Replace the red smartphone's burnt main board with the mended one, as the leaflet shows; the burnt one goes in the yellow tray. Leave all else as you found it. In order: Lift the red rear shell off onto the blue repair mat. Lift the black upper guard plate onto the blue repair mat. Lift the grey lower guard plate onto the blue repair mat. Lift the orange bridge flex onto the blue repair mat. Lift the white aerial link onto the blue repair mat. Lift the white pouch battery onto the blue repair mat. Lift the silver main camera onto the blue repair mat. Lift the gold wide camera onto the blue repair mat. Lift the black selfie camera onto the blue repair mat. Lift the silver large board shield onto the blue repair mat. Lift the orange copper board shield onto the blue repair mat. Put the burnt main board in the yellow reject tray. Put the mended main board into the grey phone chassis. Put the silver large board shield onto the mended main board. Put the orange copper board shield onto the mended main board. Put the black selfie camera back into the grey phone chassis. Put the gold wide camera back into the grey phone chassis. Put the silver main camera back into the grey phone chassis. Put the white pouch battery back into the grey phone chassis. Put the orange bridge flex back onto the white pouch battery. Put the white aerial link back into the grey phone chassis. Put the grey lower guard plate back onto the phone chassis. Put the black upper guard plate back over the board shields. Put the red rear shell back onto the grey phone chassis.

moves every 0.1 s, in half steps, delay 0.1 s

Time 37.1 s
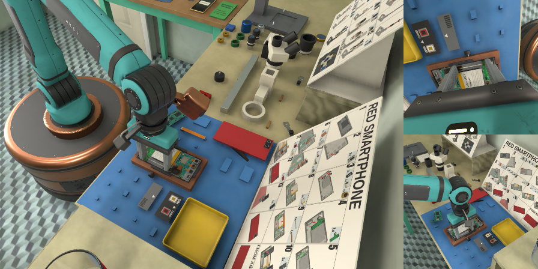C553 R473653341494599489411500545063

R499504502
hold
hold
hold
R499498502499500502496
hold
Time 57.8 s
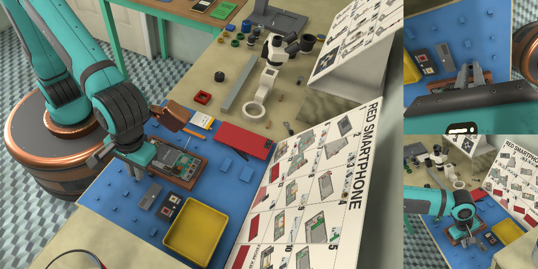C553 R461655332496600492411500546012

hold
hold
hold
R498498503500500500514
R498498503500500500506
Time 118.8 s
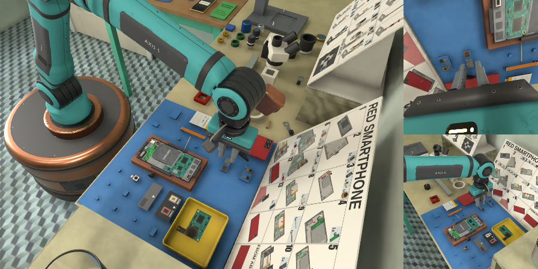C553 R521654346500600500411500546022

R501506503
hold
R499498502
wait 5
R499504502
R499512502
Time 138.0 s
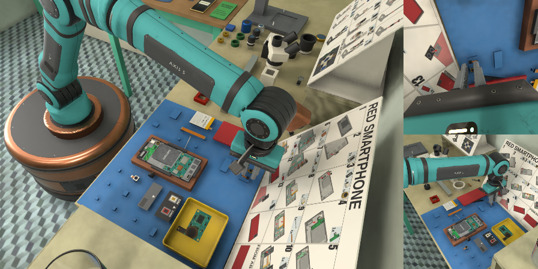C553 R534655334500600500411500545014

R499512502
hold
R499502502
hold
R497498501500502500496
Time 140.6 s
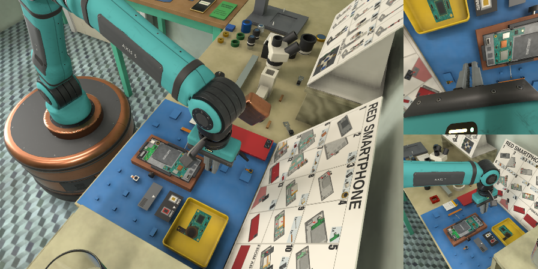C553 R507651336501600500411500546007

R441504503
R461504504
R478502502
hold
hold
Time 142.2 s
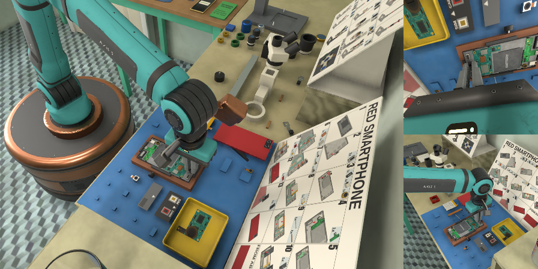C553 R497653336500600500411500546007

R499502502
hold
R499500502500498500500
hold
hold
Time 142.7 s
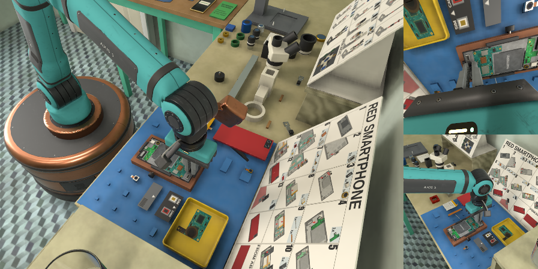C553 R497654336500600500411500546007

hold
R499498502500500500514
R499498502500500500506
hold
hold
R499494502
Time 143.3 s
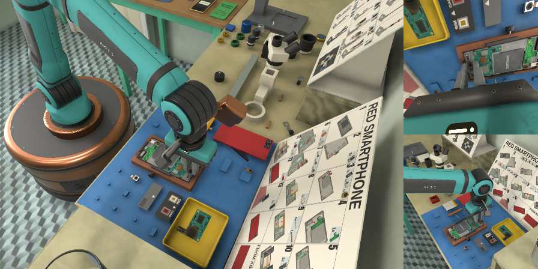C553 R497654336500600500411500545013

R499488502
R504484500
R515488494
R518496492
R513504493
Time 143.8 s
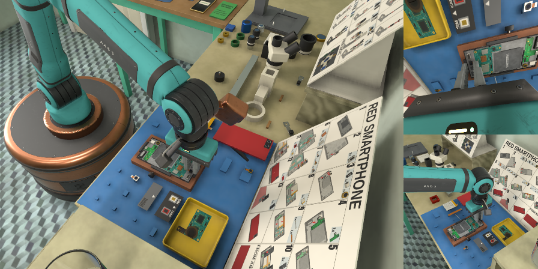C553 R497652336500600500411500545013

R504506500
R499506502
R499506502
hold
hold
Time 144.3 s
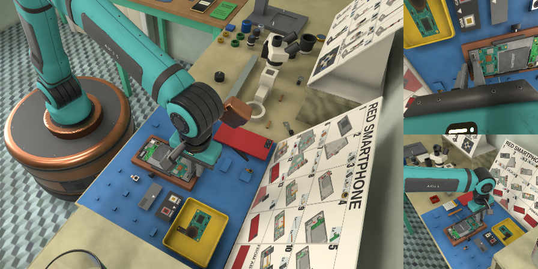C553 R499654335500600500411500545013

hold
R503492502
R510484503
R533478507
R557480509498500499506
R585486511
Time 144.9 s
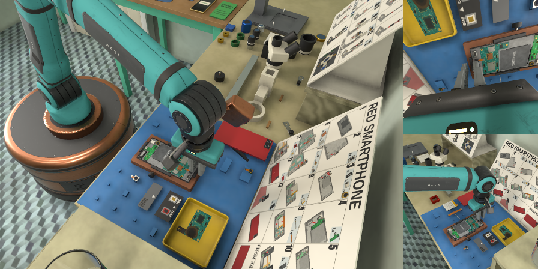C553 R501652335500600500411500545013

R602492514500500500497
R611498514500500500500
R613502515
R601508513
R583512512
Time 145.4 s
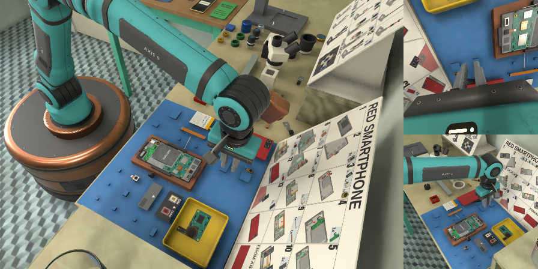C553 R523651337500600500411500545016

R555516508
R534514505
R515510502
hold
hold
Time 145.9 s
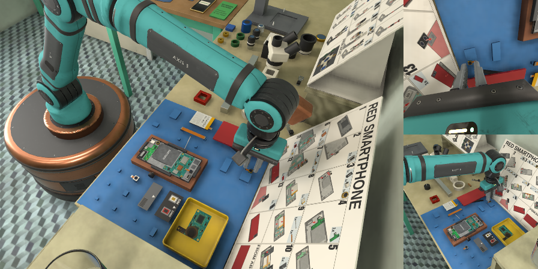C553 R536654339500600500411500545016

R499498502
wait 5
R497504501
R497512501
R497516501
R499512502
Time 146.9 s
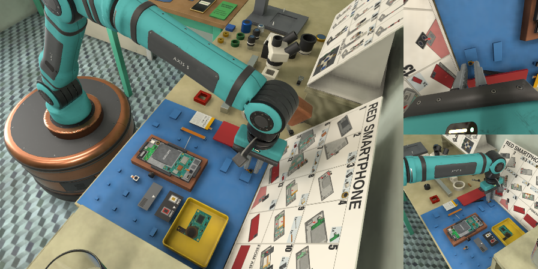C553 R536655339500600500411500545016

R499506502
hold
hold
R498498499500500500496
hold
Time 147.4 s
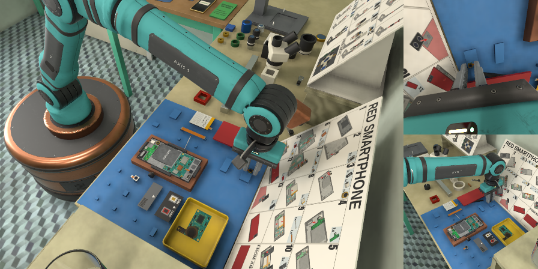C553 R536658339500600500411500545016

R499498502500500500497
hold
R499496502500500500497
hold
hold
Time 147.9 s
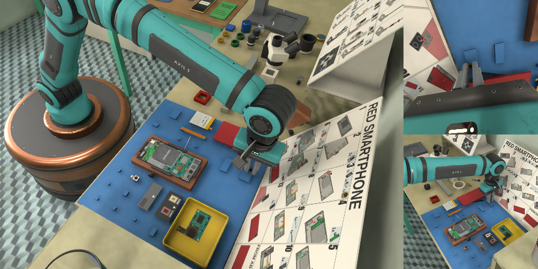C553 R536658339500600500411500545009

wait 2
R499496502
R499494502
R497490501
R490482501
R481474501
R460470503
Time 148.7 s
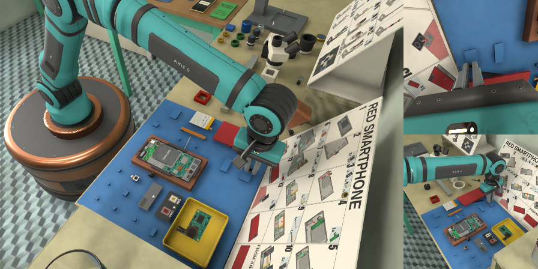C553 R536657339500600500411500545009

R437470501
R411474503
R395478503
R388486504
R389490502
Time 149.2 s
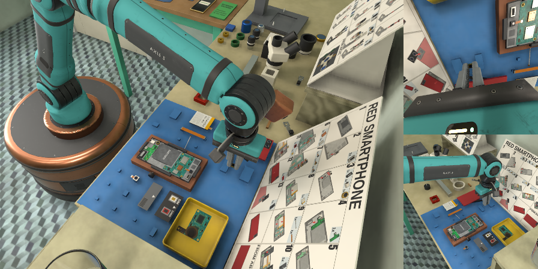C553 R521651339500600500411500545009

R400496503
R416498503
R439502502
R460504503
R478504502
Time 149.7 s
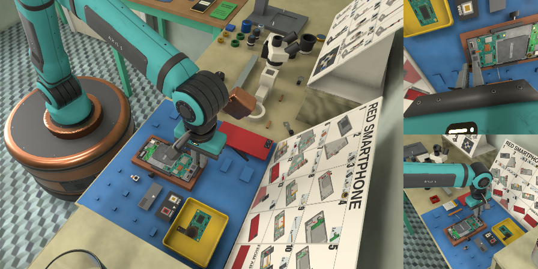C553 R501651340500600500411500545009

hold
hold
hold
R499496502
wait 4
R499502502
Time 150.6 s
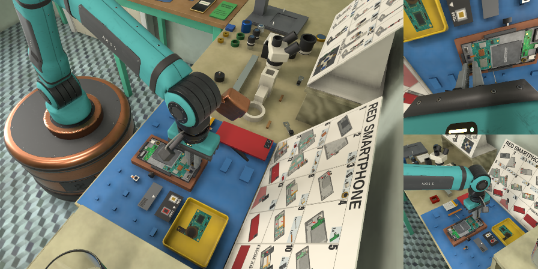C553 R498651339500600500411500545009

R497508501
R497510501
R497508501
R499504502
R499502502
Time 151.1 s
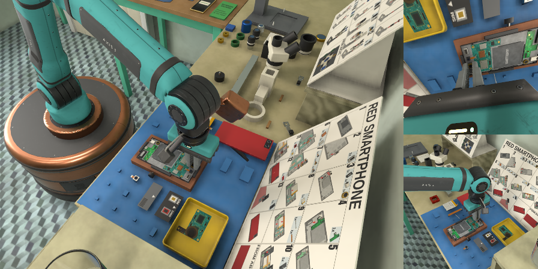C553 R498653339500600500411500545009

hold
hold
hold
R499498502500500500506
hold
hold
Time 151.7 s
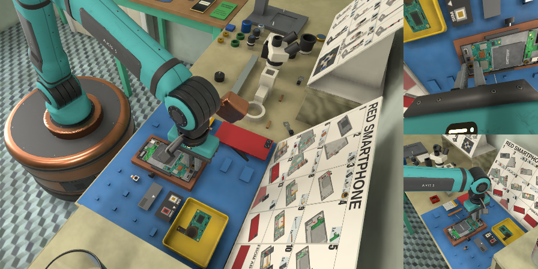C553 R498654339500600500411500545015

hold
R499492502
R499486502
R504484500
R515488494
R520496493
R515504494
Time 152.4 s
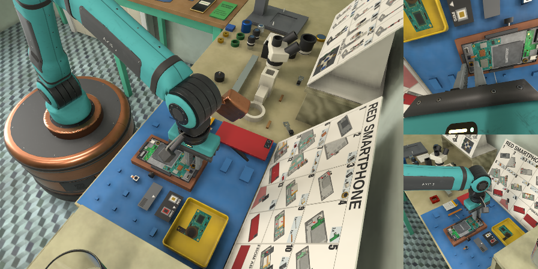C553 R499652339500600500411500545015

R505506498
R499506502
R499506502
hold
hold
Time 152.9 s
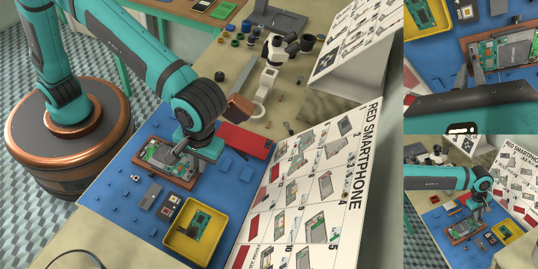C553 R501653338500600500411500545015

hold
R495490502
R485482498
R460476494
R434476491498502499504
R405482486
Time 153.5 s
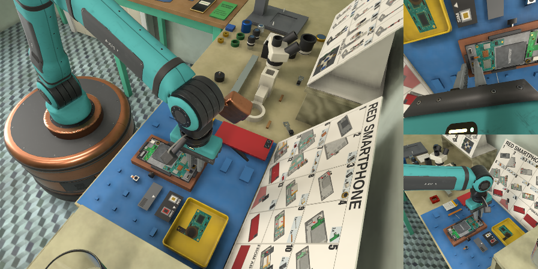C553 R498652338500600500411500545015

R386488482
R378496480
R378504480
R389510481
R408514485
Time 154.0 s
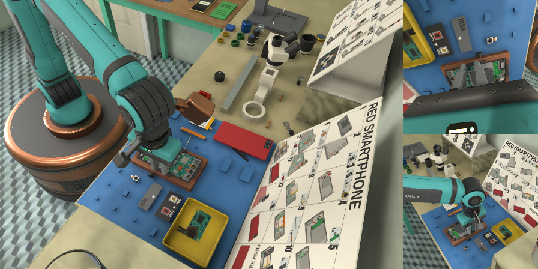C553 R475650334501600500411501546019

R434518491
R459518495
R480514498
hold
hold
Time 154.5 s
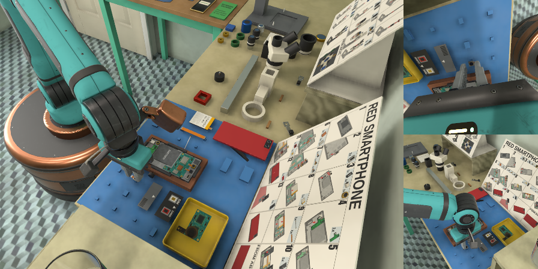C553 R461654331500600500411501546019

hold
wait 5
R500506504
R500514504
R501516503
R499512502
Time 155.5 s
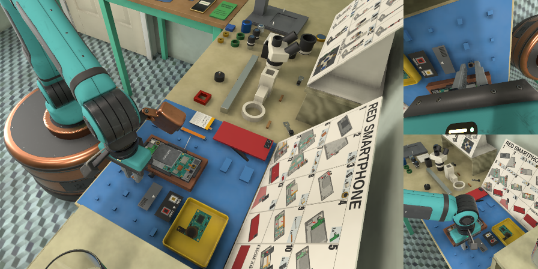C553 R460656331500600500411500546019

hold
R499502502
hold
R499498502500500500496
hold
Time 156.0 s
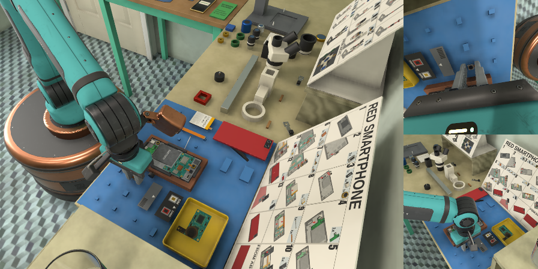C553 R460658331500600500411500546019

R499496502500500500496
hold
R501498503500500500497
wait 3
R499496502
hold
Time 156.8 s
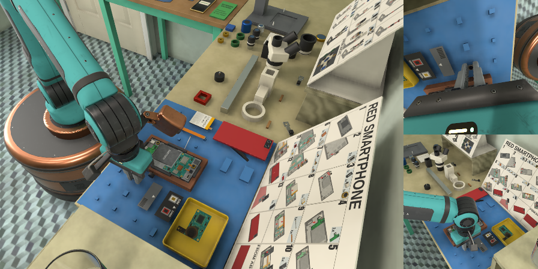C553 R461658331500600500411500546013

R499492502
R499490502
R504478505
R514468508
R536460513
R562458521
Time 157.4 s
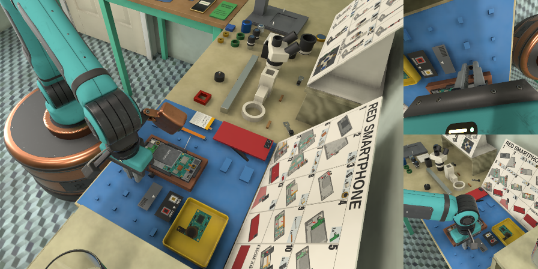C553 R461655331500600500411500546013

R590464528
R607472535
R616484538
R616494538
R605502534
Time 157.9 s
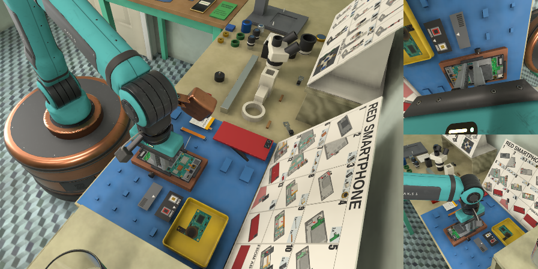C553 R481648337500600500411500546013

R587510528
R560514520
R539518513
R517512507
hold
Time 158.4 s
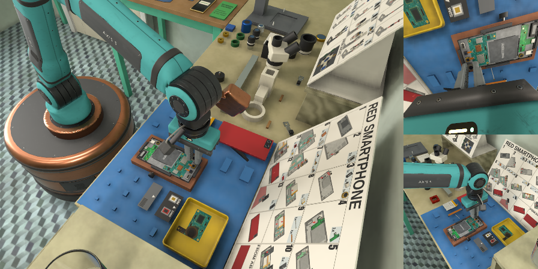C553 R499651342500600500411500546013

hold
hold
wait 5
R499502502
R500506500500498500500
R500508500
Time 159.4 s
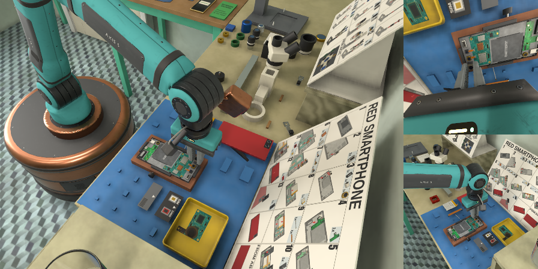C553 R500652343500600500411500546013

R500508500
hold
R499502502
R499500502
hold
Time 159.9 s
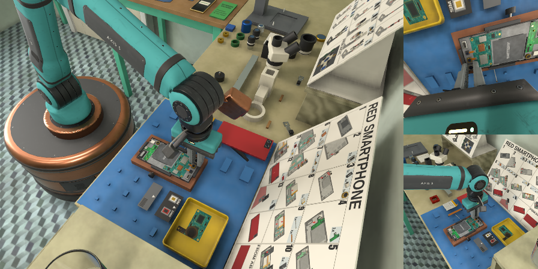C553 R500654342500600500411500545013

hold
hold
R499498502500500500506
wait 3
R499494502
R499486502
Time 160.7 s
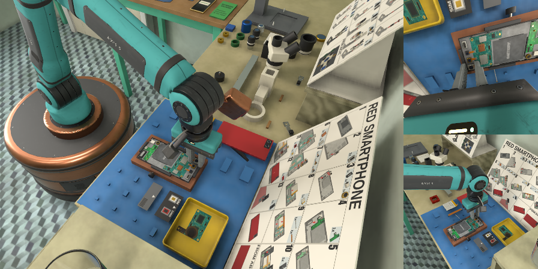C553 R500654342500600500411500545019

R505482498
R516486493
R521496491
R516504493
R505506498
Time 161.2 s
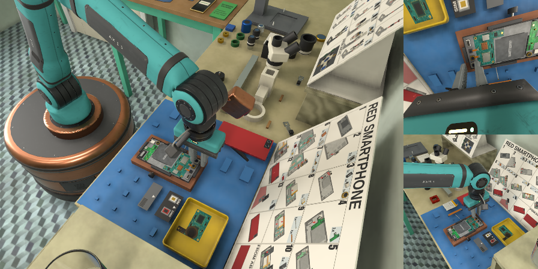C553 R502652341500600500411500545019

R499506502
R499506502
R499502502
hold
hold
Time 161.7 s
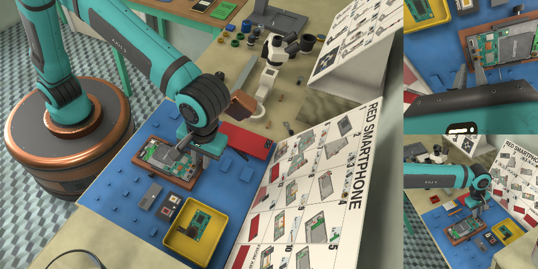C553 R503653341500600500411500545018

R499490506
R498480515
R499472543
R501474572500500500540
R502480602500500500540
R501490620500500500540
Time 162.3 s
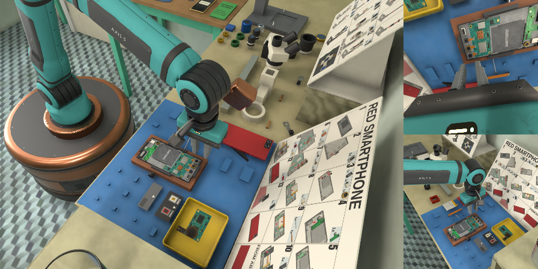C553 R503650349500600500411500545033

R503498630500500500525
R503504630
R502512616
R500518598
R499524568
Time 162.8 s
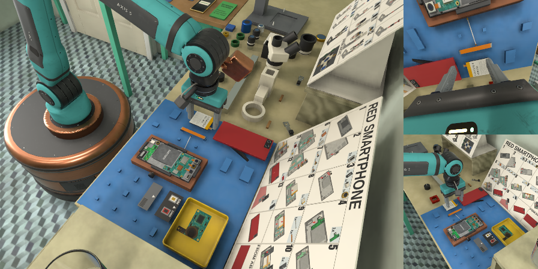C553 R504651376500600499411500545069

R499524543
R498516520
hold
hold
hold
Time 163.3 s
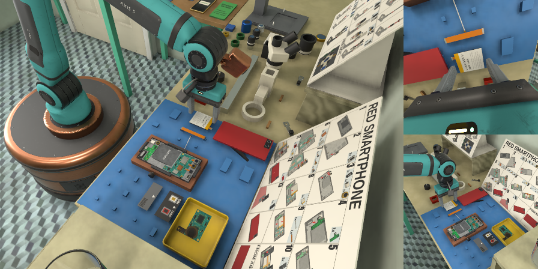C553 R504655384500600500411500545069

hold
hold
hold
hold
hold
hold
hold
R498498499
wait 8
R497504501
R498512499
R498514499
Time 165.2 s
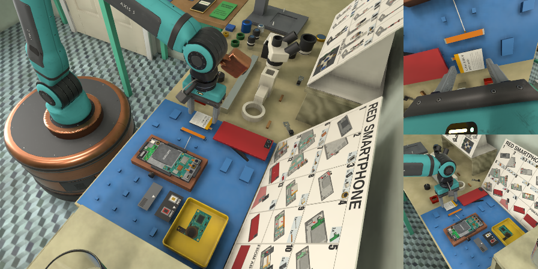C553 R504655383500600500411500545069

R500512500
hold
R499502502
hold
R497498501500500500494
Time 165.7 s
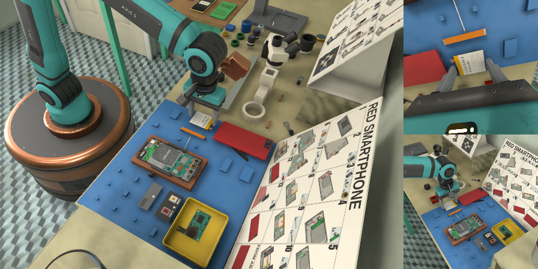C553 R504658383500600500411500545069

R497498501
hold
R497498501501500498494
hold
hold
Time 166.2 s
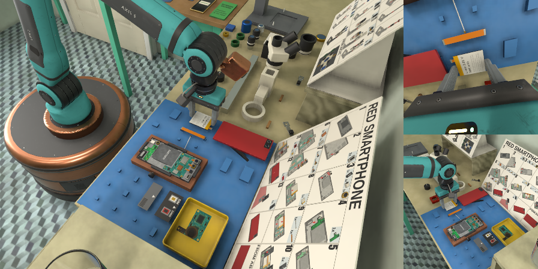C553 R504658383500600500411500545062

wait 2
R500496500
hold
R499494502
R497490501
R492482493
R486474483
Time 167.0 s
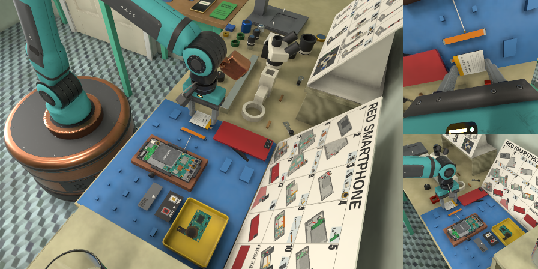C553 R504657383500600500411500545062

R472470464
R460472445
R445476423
R435480411
R429486403
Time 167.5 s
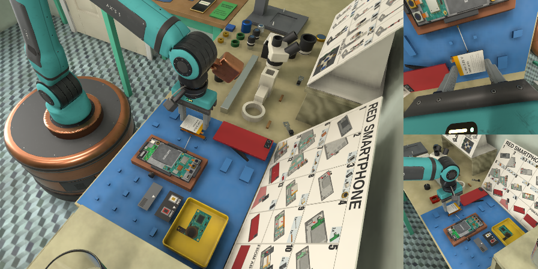C553 R496652372501600501411500545062

R429490403
R436496414
R445500426
R460502448
R472504464
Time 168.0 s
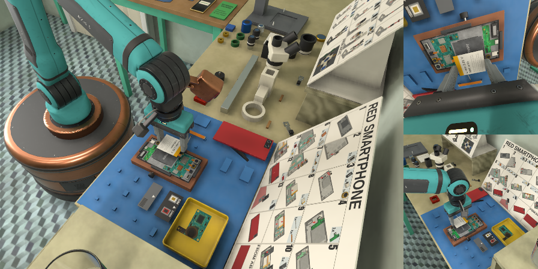C553 R482651353501600501411500545062

R486502483
hold
hold
hold
hold
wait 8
